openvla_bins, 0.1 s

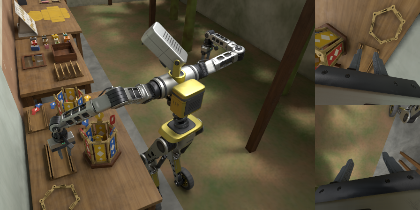R 377 -359 1959, -5 77 63, -62 47 -63, 77. L -455 246 1222, -6 77 63, -83 32 -46, 30. Base. Camera 1233, 5 -77 -63

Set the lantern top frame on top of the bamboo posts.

128 128 128 128 128 128 179 132 142 127 128 128 128 69 128 128 128
